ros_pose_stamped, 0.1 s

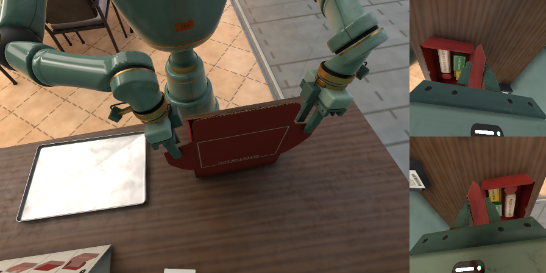R 491 -128 1019, 19 15 -97, -98 13 -17, 34. L 535 200 1020, 15 -19 -97, 97 -13 18, 29. Base. Camera 750 -112 1482, -49 11 -86, 31 95 -5
right_pose: {position: {x: 0.4913, y: -0.1276, z: 1.0192}, orientation: {x: -0.658, y: 0.743, z: -0.010, w: 0.122}}
right_gripper: {position: 0.0342}
left_pose: {position: {x: 0.5350, y: 0.2005, z: 1.0199}, orientation: {x: 0.752, y: 0.647, z: -0.005, w: 0.124}}
left_gripper: {position: 0.0286}
base: {forward: 0.0000, left: 0.0000, turn_left: 0.000}

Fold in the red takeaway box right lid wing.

right_pose: {position: {x: 0.4824, y: -0.1270, z: 1.0187}, orientation: {x: -0.659, y: 0.742, z: -0.011, w: 0.122}}
right_gripper: {position: 0.0313}
left_pose: {position: {x: 0.5262, y: 0.2021, z: 1.0182}, orientation: {x: 0.752, y: 0.647, z: -0.007, w: 0.122}}
left_gripper: {position: 0.0271}
base: {forward: 0.0001, left: -0.0001, turn_left: 0.000}
